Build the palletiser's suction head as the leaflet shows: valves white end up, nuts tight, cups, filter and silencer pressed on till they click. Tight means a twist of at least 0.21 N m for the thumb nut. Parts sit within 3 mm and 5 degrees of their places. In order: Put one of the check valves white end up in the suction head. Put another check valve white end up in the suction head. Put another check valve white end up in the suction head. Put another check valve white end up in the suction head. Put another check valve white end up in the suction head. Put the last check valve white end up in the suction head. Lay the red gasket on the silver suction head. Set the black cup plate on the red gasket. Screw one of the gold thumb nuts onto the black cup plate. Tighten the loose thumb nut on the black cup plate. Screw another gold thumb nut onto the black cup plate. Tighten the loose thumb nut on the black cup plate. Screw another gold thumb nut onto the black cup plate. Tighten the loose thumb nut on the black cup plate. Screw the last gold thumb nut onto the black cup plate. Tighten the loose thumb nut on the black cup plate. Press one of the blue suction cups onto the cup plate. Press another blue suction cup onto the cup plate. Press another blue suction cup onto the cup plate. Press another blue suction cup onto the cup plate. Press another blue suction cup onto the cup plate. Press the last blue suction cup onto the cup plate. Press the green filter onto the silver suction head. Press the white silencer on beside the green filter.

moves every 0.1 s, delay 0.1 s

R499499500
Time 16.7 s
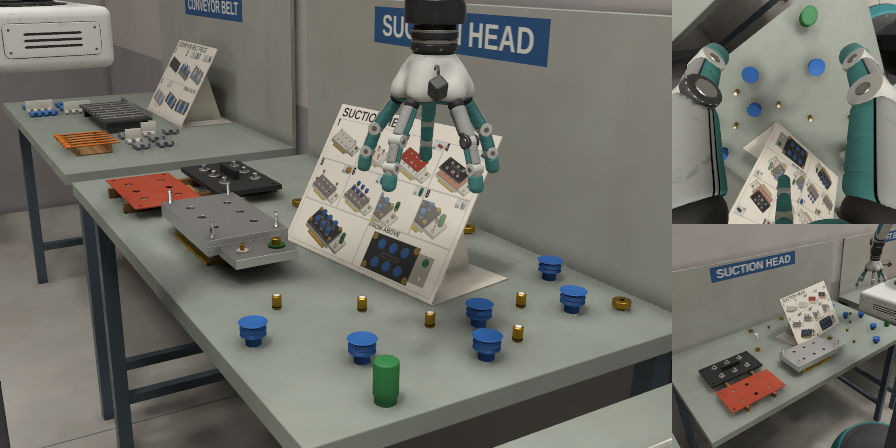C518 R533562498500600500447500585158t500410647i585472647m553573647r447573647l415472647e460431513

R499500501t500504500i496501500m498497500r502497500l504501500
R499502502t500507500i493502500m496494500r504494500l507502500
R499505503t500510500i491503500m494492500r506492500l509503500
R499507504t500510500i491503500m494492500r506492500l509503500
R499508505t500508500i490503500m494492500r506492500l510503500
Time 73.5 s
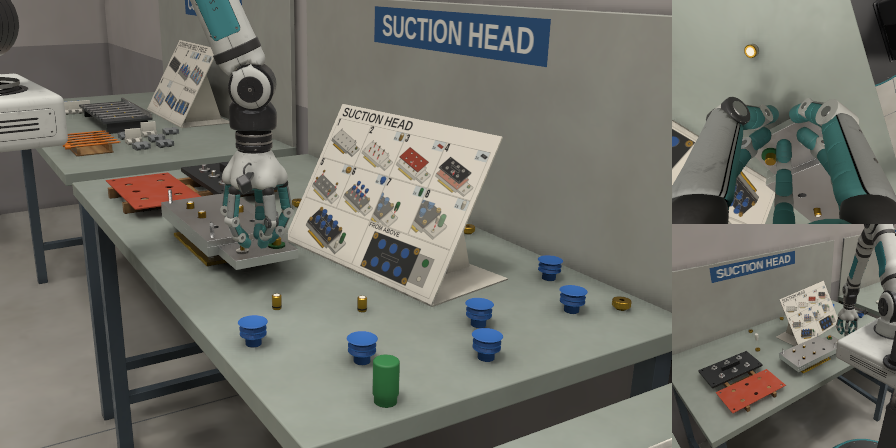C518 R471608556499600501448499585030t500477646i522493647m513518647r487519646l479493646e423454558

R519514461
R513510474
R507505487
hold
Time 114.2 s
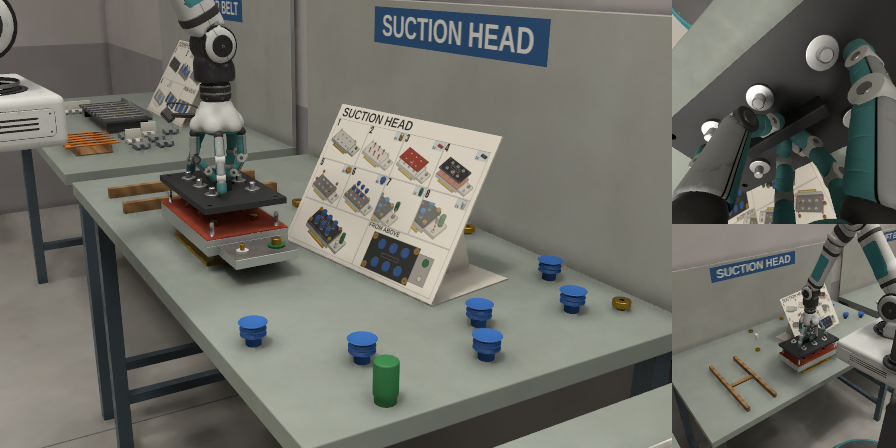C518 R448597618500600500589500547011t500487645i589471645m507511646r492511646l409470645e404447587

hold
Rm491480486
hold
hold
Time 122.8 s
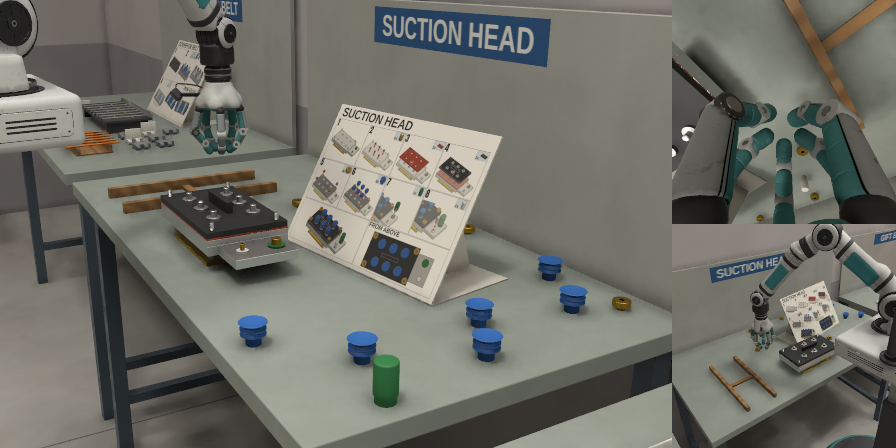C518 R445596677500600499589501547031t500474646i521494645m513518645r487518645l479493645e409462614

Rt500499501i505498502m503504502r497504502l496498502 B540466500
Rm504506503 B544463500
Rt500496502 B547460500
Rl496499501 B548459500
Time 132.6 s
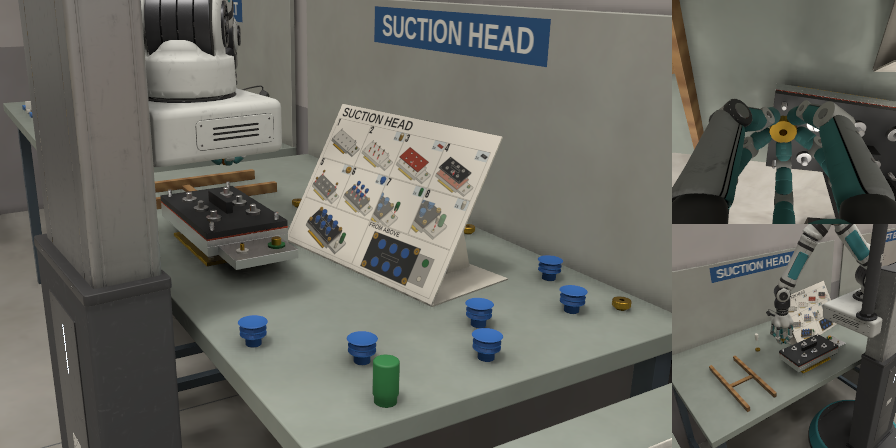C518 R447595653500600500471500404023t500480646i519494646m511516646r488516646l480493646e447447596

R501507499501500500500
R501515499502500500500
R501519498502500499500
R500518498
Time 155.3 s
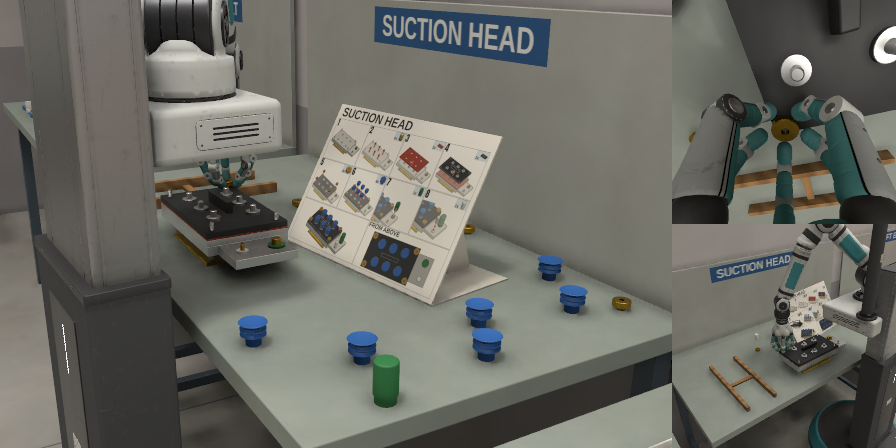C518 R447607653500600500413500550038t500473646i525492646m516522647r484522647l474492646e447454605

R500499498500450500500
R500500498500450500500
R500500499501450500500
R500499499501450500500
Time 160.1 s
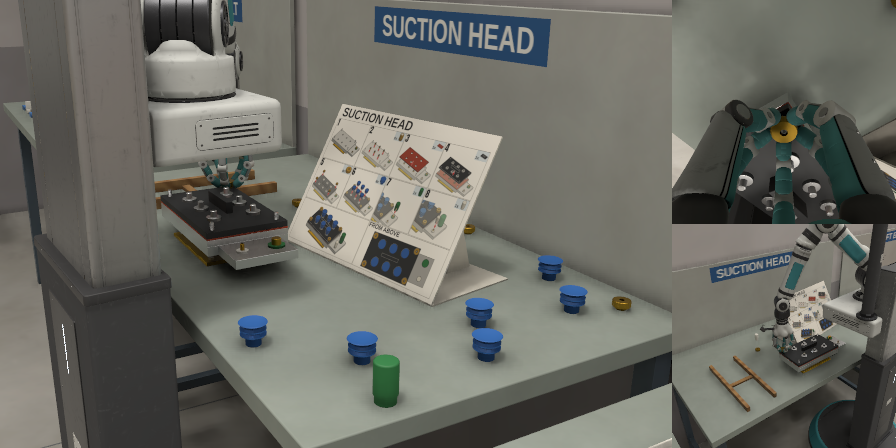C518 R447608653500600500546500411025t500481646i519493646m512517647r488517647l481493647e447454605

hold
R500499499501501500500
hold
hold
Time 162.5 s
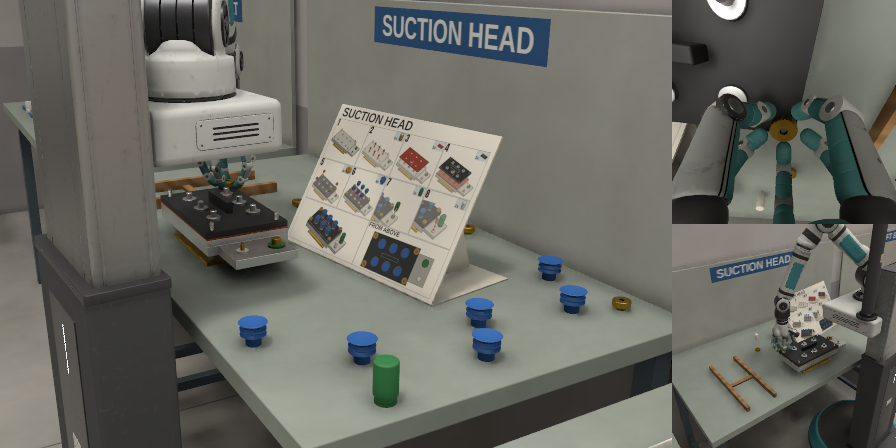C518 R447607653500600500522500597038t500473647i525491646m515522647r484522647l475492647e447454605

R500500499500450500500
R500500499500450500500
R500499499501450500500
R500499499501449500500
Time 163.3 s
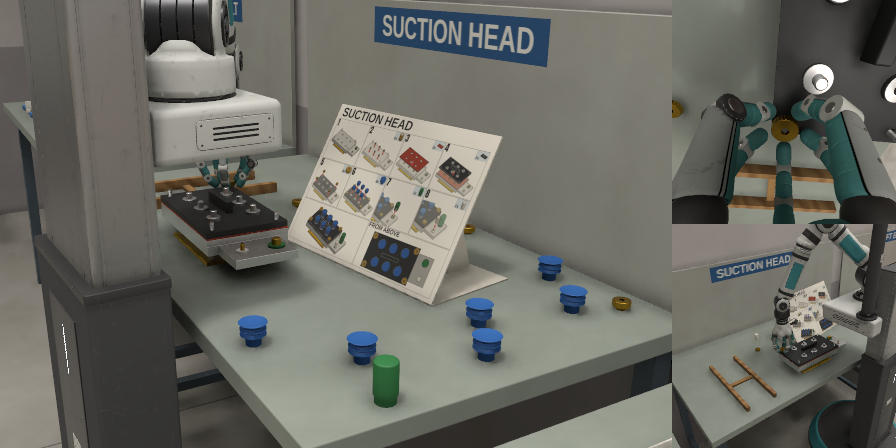C518 R447608653500600500403500524038t500473647i525491646m515522647r484522647l475492647e447454606

R500499498500450500500
R500499499500450500500
R500499500501450500500
R500499499501450500500
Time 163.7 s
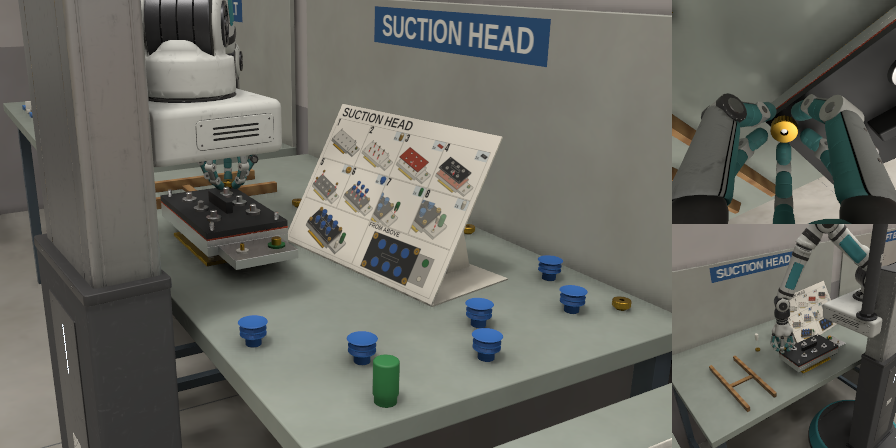C518 R447607653500600500413500450038t500473647i525491646m515522647r484522647l475492647e447454605

R500499498500450500500
R500499499500454500500
R500499499500473500500
R501499499500492500500
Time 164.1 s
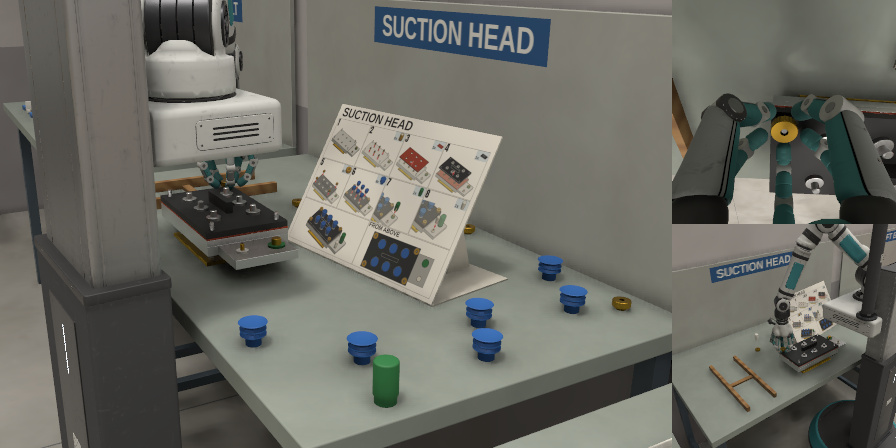C518 R447607653500600500470500404038t500473647i525491646m515522647r484522647l475492647e447454605

hold
hold
R500499499500501500500t500502500i499501501m499498500r502498500l502501500
R499499499500502500500t500505500i496502501m497495500r503496500l505502500
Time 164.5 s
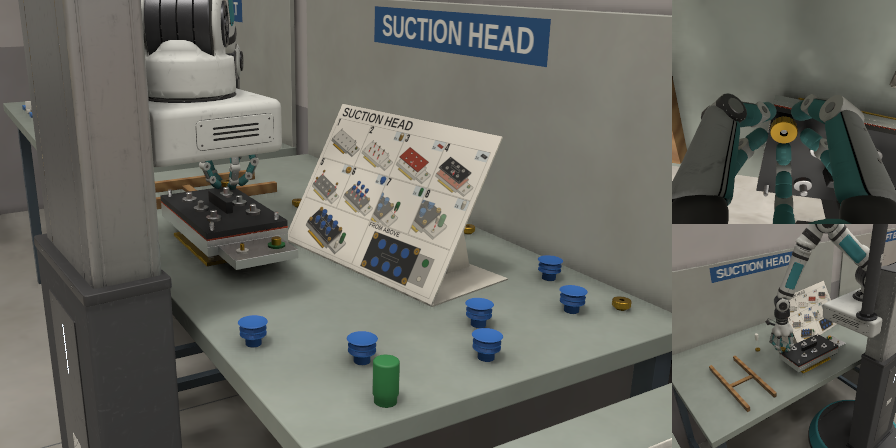C518 R447607653500600500477500403038t500473647i525491646m515522647r484522647l475492647e447454605

R500500499500503500500t500505500i496502500r503496500
R500500499500503500500t500505500i494502500m497495500r503496500l505502500
R500499499500503500500t500505500i494502500m497495500r503496500l505502500
R500499499501506500500t500505500i495502500m500499500r500500499l501500500
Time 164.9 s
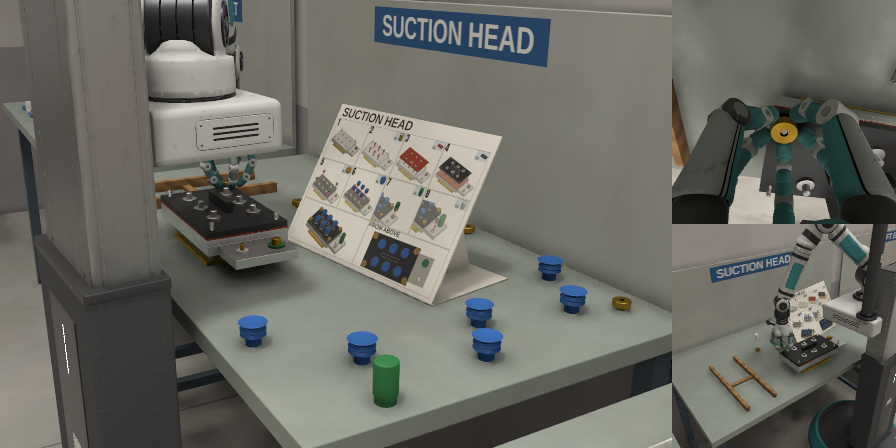C518 R447608653500600500474500404029t500478647i522493647m513518647r486518647l479493647e447454606

R500499499501523500500t500501499i497501498m498497498r502497498l503501498
R500500499500542500500t500509495i486505492m490487491r509487492l515504492
R500500499500550500500t500516490i476508484m483479484r515478485l524508485
R500499499500551500500t500522486i469511477m479473477r519472478l531510478
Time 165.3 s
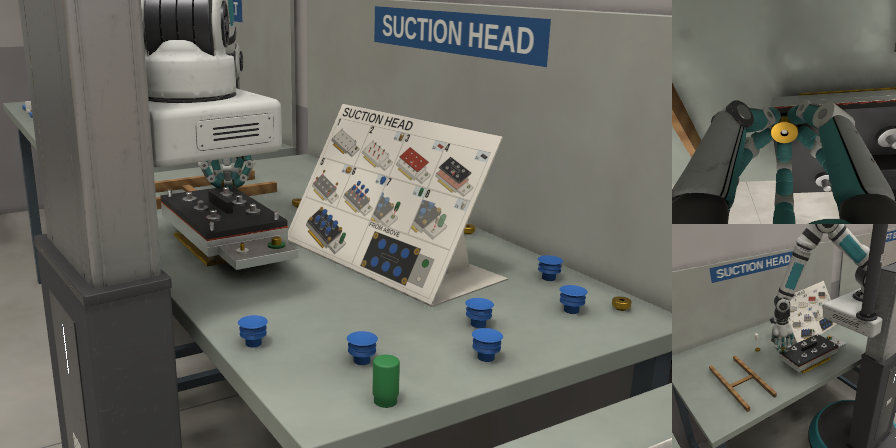C518 R447608653500600500442500419026t500480646i519494647m513517647r488518647l481494647e447454606

R500498499500551500500
R500498499500552500500l529511479
R500498499500552500500
R500498500500551500500r517474479
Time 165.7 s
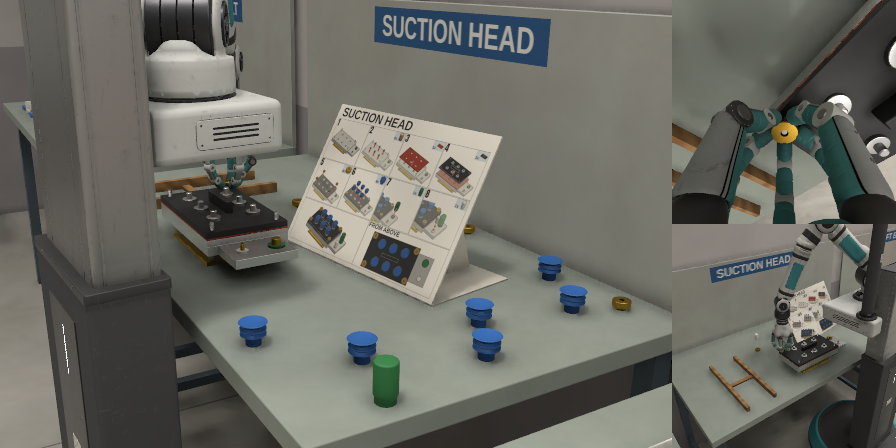C518 R447608653500600500400500494023t500482646i518493646m512516646r489517646l482493646e447454606

R500498500500551500500
R500498500501552500500
R500498500501552500500
R500498500500551500500i471513478l529512479
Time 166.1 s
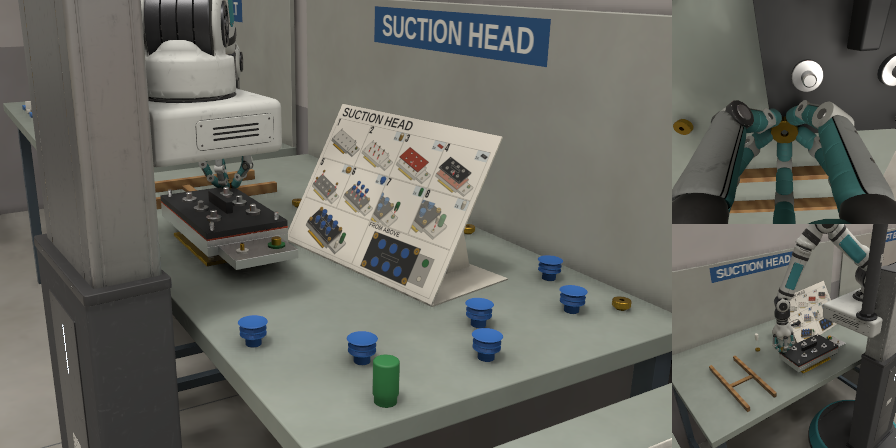C518 R447608653500600500425500566023t500482646i518493646m512516646r489517646l482493646e447454606

R500498500500551500500
R500498500500552500500
R500498500500552500500
R501498501500551500500
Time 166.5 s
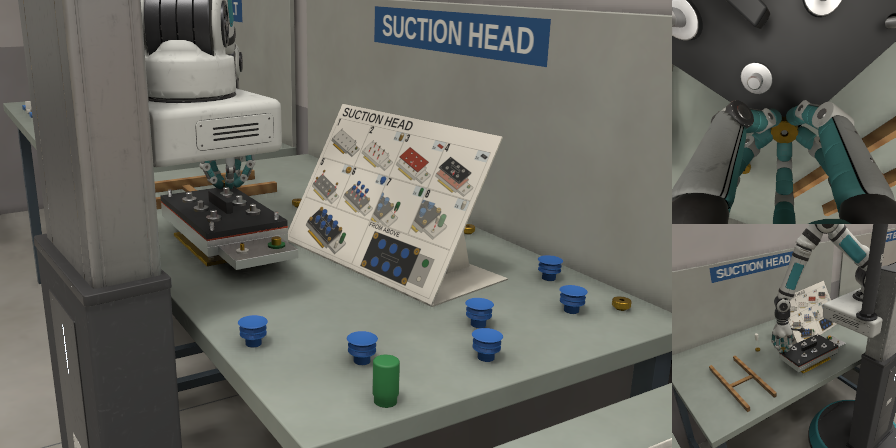C518 R447608652500600500495500600023t500482646i518493646m512516646r489517646l482494646e447455606

R501498500501551500500
R501498500501552500500
R501498500500548500500
R501498500500536500500i471514478m481474478r516473479
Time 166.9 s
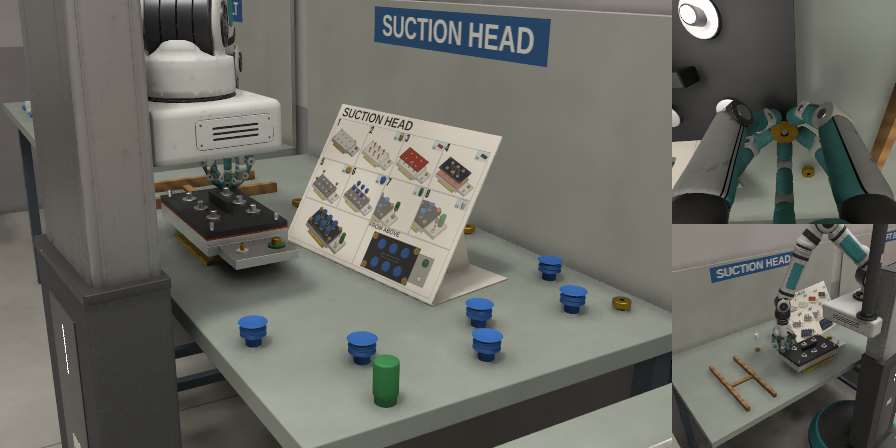C518 R447608652500600500559500581023t500482646i518493646m512516646r489517646l482494646e447454606

R501498500501524500500
R501498500501518500500
R501498500500516500500
R501498500500512500500i471516478m478475478r513471479l529509479
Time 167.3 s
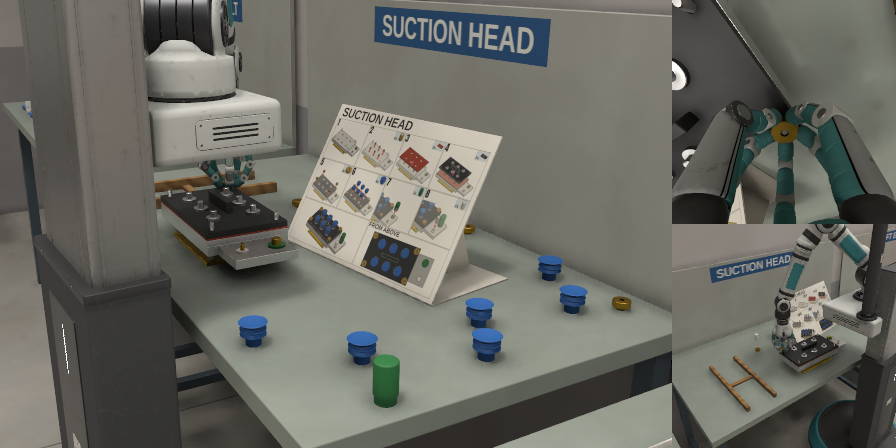C518 R447608652500600500587500549023t500481646i518492646m513515646r490518646l482495646e447454606

R501498500500508500500
R501498500500506500500
R501498500500506500500i471515477m477476477l529507479
R501498500501506500500
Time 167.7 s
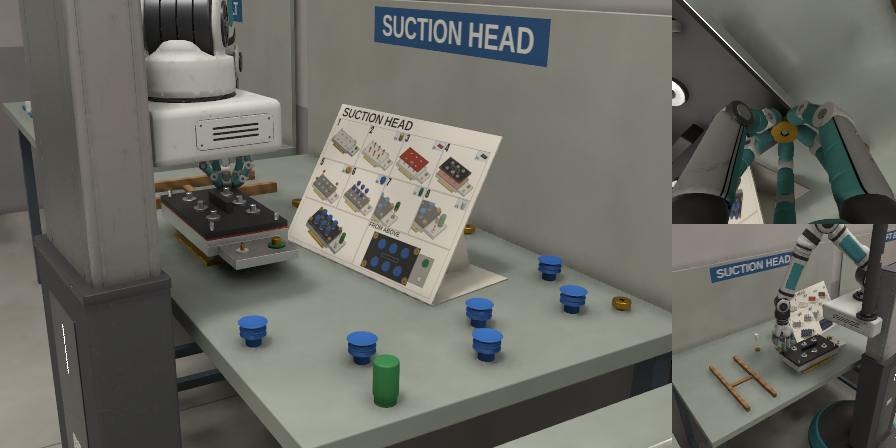C518 R447608652500600500593500536023t500481646i519494646m514515646r490518646l482496646e447455606

R501498500501506500500
R501498500500507500500i471515477m476477477r512470479
R501498500500507500500
R501498500500506500500
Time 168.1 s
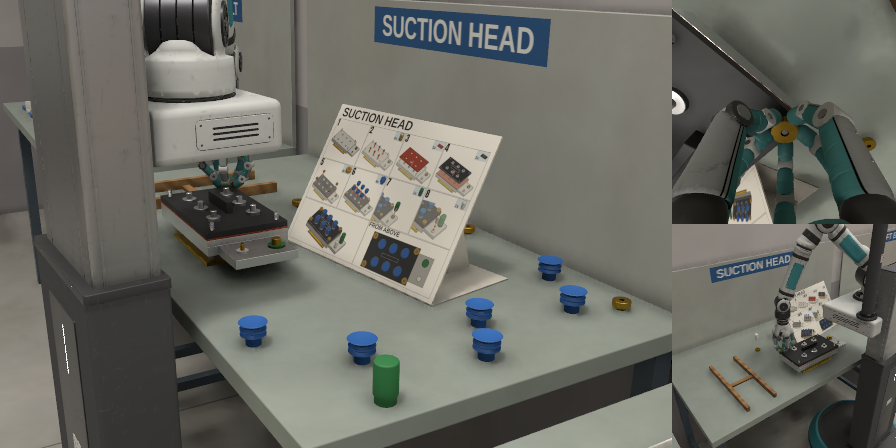C518 R447608653500600500596500527023t500481646i519494646m514515646r489517646l482495646e447454606

R501498500500506500500i471516477r514472479l530506479
R501498500500506500500m476477478r517476480
R501498500500506500500
R501498500500507500500m475478477r518477480
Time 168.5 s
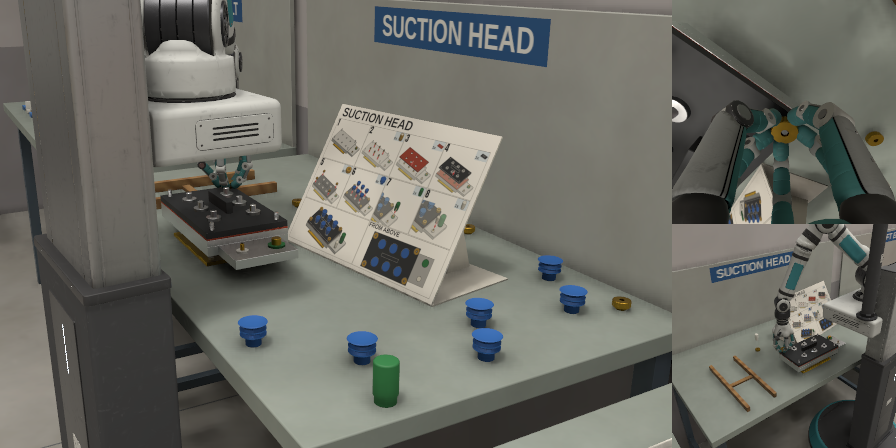C518 R447608653500600500598500519023t500481646i519494646m514515646r486514646l482495646e447455606

R501498500501507500500
R502498500501507500500
R502498500500507500500i470514477r519477481l530505480
R501498501500507500500
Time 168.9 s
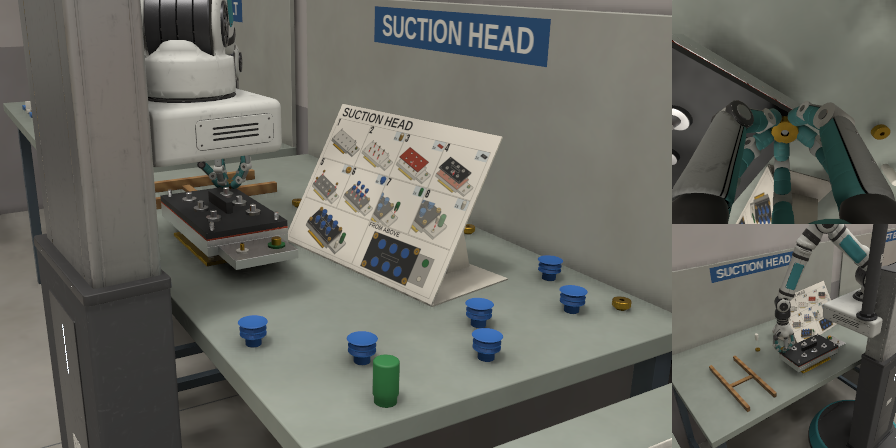C518 R447608652500600500599500510023t500481646i519495646m514515646r487514646l482495646e447454606

R501498501500506500500m474479478l530504480
R502498500500506500500
R502498500500507500500
R501498500500507500500t501521486i470514477m473479477r519477480l530503480
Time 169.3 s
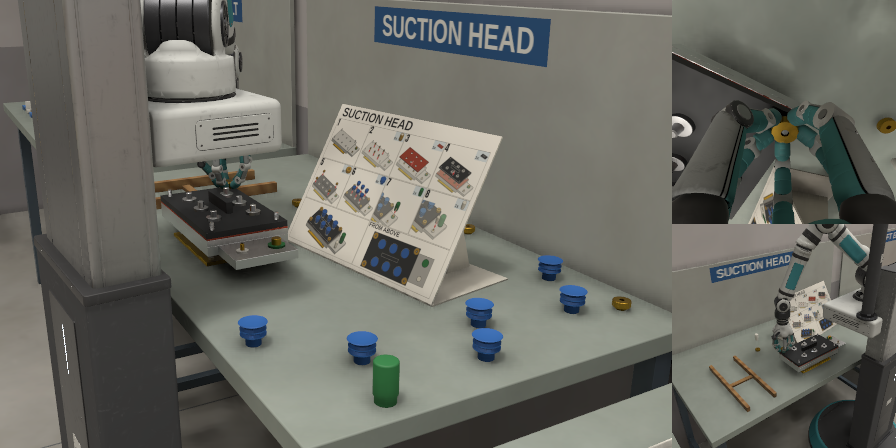C518 R447608652500600500600500502023t500481646i519494646m514515646r487515646l482495646e447455606

R501499499500500500500
Rt501521486m471480477l531501480
hold
hold
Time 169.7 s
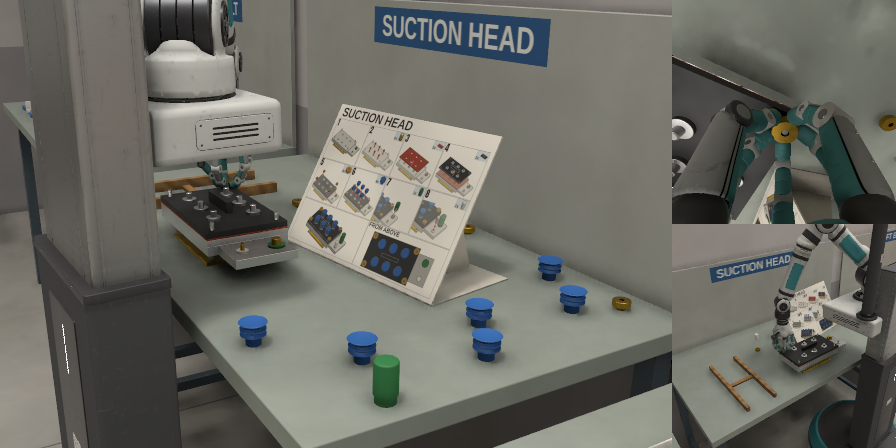C518 R447608652500600500600500500023t500481646i519494646m514515646r488515646l482496646e447455606

Rt501521487m471480477r520477481l531501480
hold
R501499499500503500500
R501499499500506500500
R501499499500508500500t501521487m470481477r520477480l531500480
R501499499500510500500
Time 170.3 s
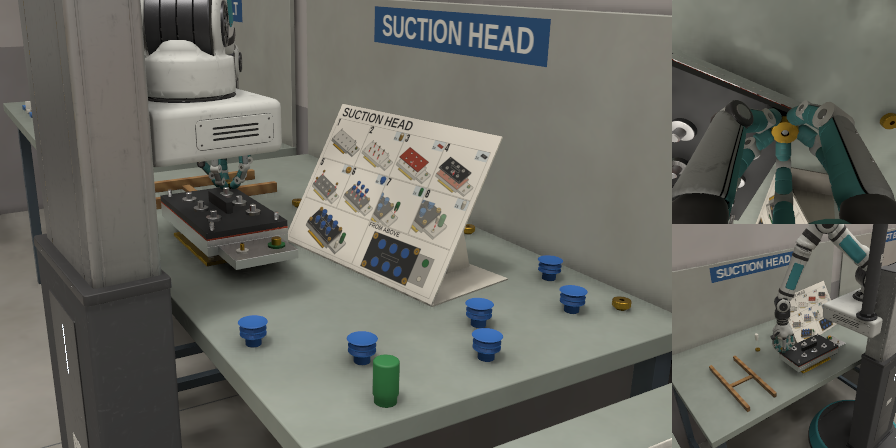C518 R446608652500600500600500497023t500481646i518494646m514515646r488516646l482495646e447455606

R501499499500508500500
Rt501521487i472517477m469482477l532498480
hold
Rt501521487l532497479
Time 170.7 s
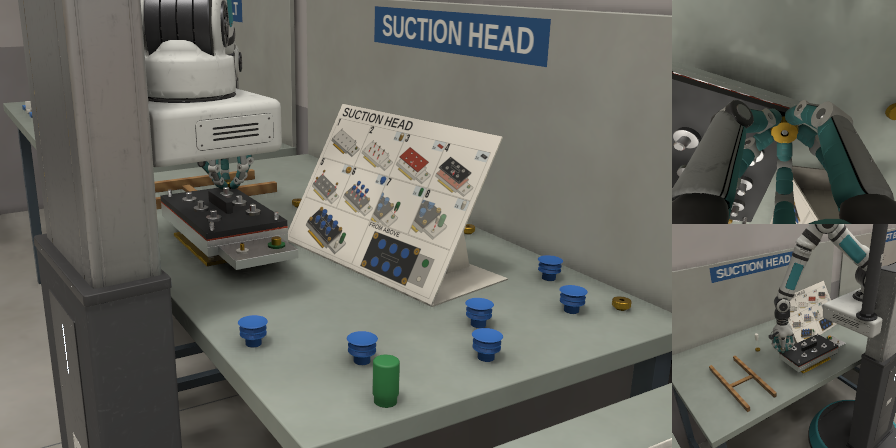C518 R447608653500600500599500488023t500482645i517492646m514514646r489517646l482496646e447455606

Rt501521487i472518477m468483476
R501499499500503500500
R501499499500507500500t501521487r518475480l533496479
R501499499500509500500
R501499499500509500500
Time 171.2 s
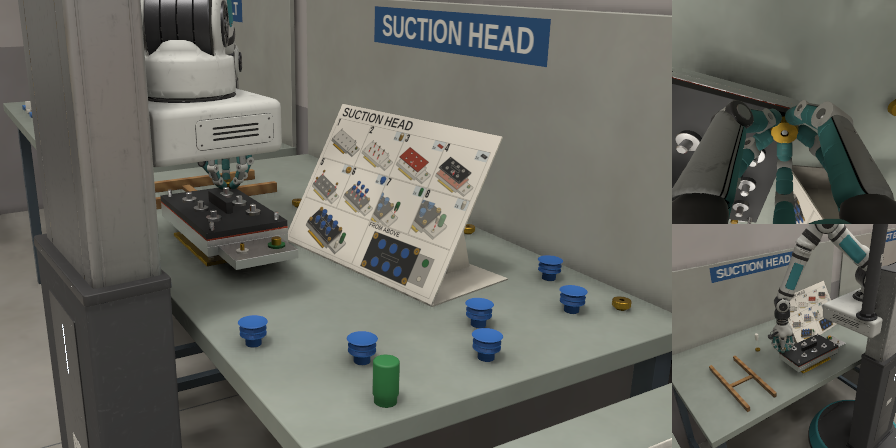C518 R447608653500600500598500482023t500482645i517492646m514515646r489517646l482495646e447455606

R501499498500508500500t501521487i473519477m467483476r518475479l533495478
hold
hold
Rt501515492i479514485m476484483r513481487l525497486
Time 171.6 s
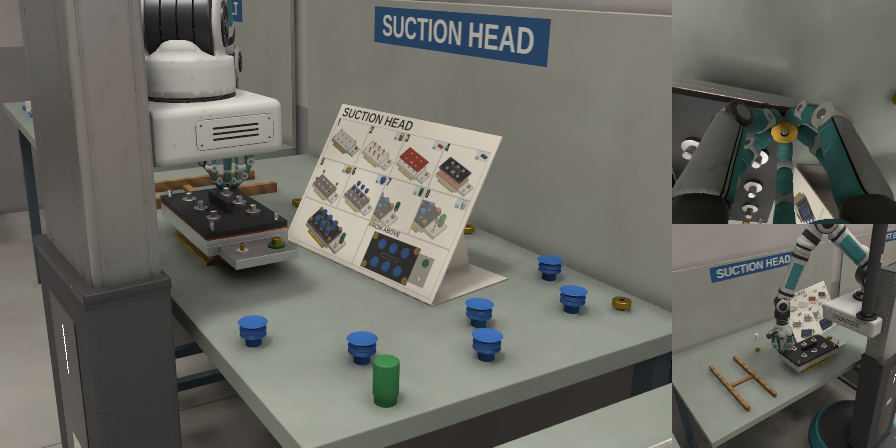C518 R447608653500600499597500475023t500481646i518492646m514514646r489517646l481495646e447455606

R500498498t500504498i494505497m493496497r504494497l508499497
Rt500499500i501500500m500501500r500501500l500499500
Rl500499500
R501499499t500500499i500501499m499501499r499500499l500499499
Rt500500499i500501499m499501499r499500499l500499499
Rt500497499i502500499m500503499r498502499l497498499
Rt500493500i507500500m502507500r496505500l493496500
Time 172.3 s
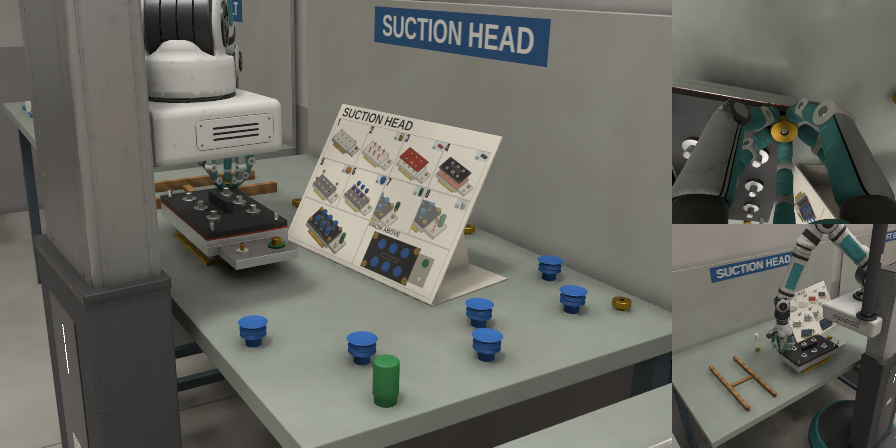C518 R447608653500600499597500474028t500479646i520491647m516516647r488518646l479495646e447454606

Rt500493501i508500500m501507500r496504501
R500496499t500497501i504501501m500503501r498502501l497498501
R500487499501500501500t500498500i503500500m501503500r498502500l498499500
R502478499t500499500
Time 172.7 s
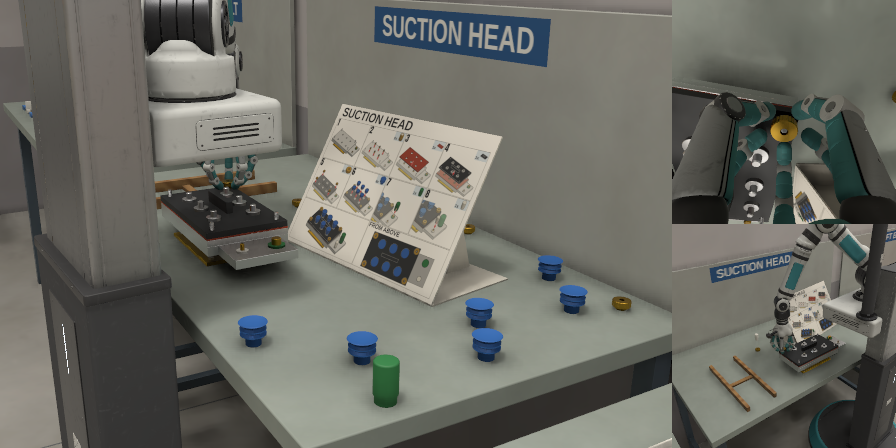C518 R447607653500600499596500474039t500472646i526491646m517522646r484522647l473492646e447454605

R513476501501501500500
R527480504500502500500m500501500
R543492508500503500500
R555503511500504500500
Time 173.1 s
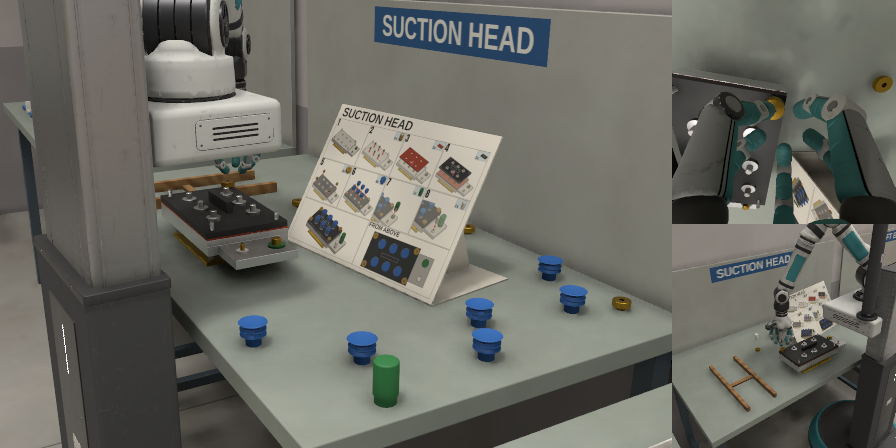C518 R453598654499600501596501472042t500471646i528491646m518524646r483524646l472491646e450449599

R561508512499505500500
R562509512500505499500
R561509512500505499500
R561507510500505499500
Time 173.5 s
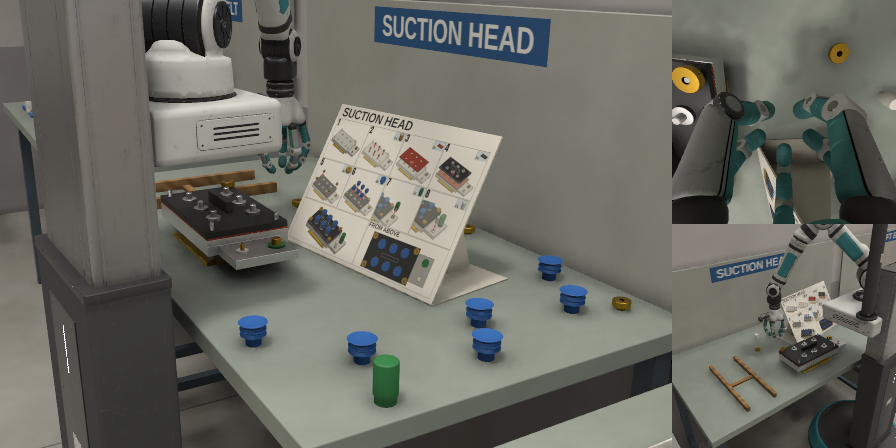C518 R479601659499600500594501466043t500471646i528491646m518524646r483524646l472491646e464454603

R562506507501506499500
R563505503501506499500
R563506497500506499500
R562507491500505499500
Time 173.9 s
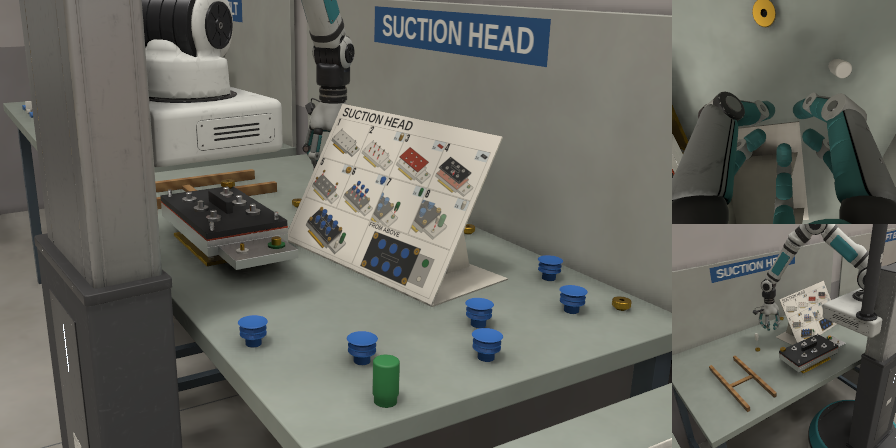C518 R507604662499600500591501458043t500471646i528491646m517524646r483524646l472491646e478462605

R560508484500505499500
R558509479500505499500
R555510473500504499500
R552512467501503499500
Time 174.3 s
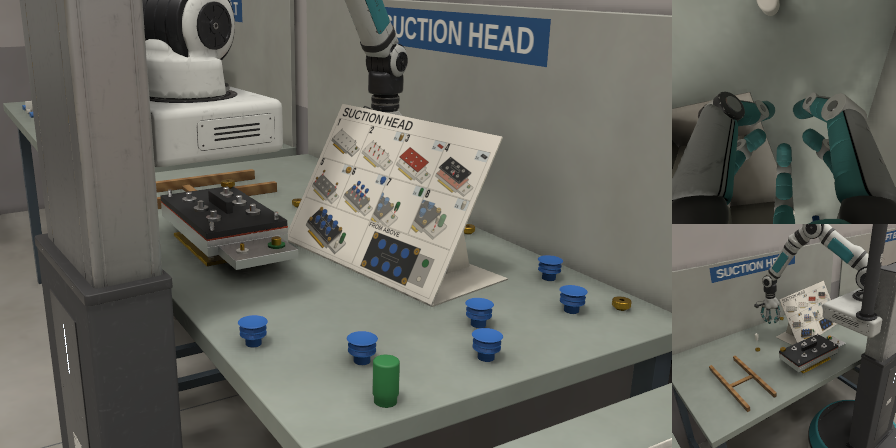C518 R534608656499600500587501450043t500471646i528491646m517524646r483524646l472491646e493469602

R546513462501503500500
R538513462
R526510469500501499500
R516507478
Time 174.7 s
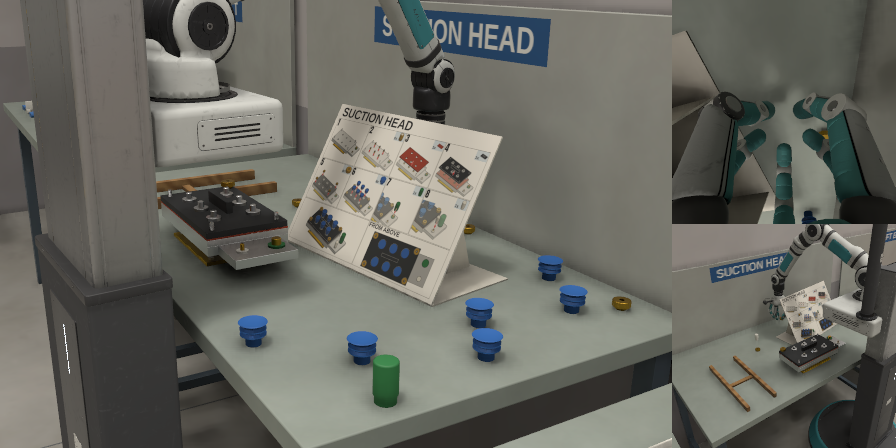C518 R554614640499600501585502447043t500471646i528491646m517524646r483524646l472491646e505474595

R507503489
hold
R500499499
hold
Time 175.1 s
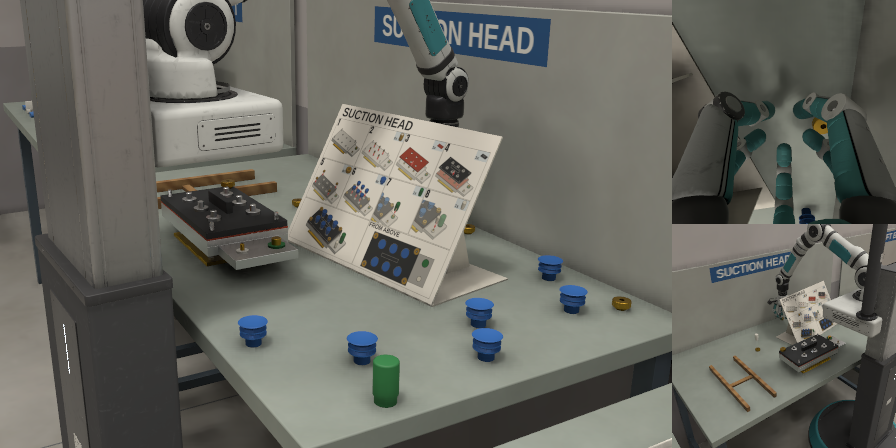C518 R558617635499600501584501447043t500471646i528491646m517524646r483524646l472491646e508475593

R500499500500501500500
R499499504500506500500
R498499507500510500500
R499499505500507500500
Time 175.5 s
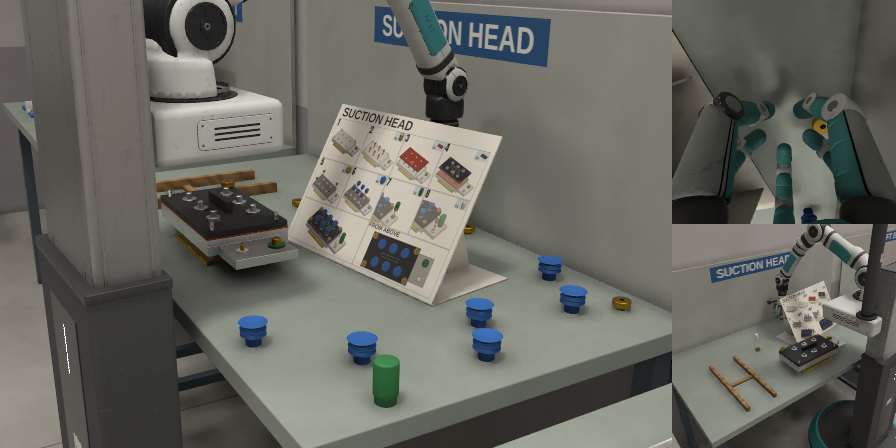C518 R558617635499600501582501443043t500471646i528491646m517524646r483524646l472491646e508476594

hold
hold
hold
hold
Rm505507500
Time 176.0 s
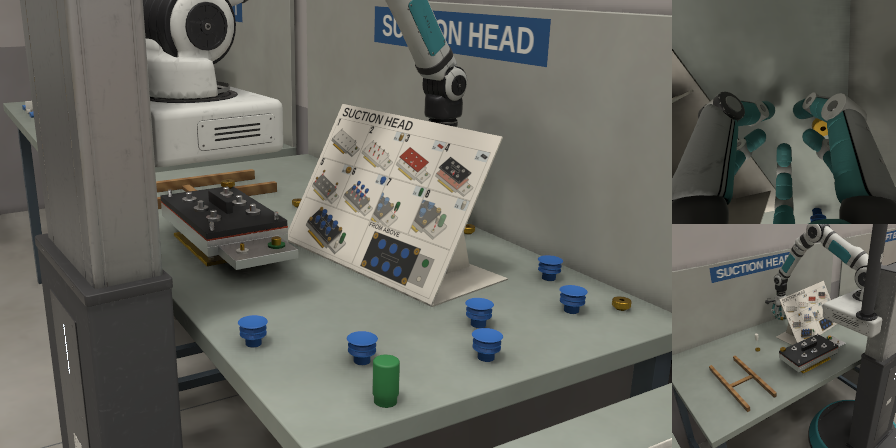C518 R558617637499600501579501438043t500471646i528491646m517524646r483524646l472491646e507476594

Rm508511503
Rm509512503
Rm509512502
Rm509512501
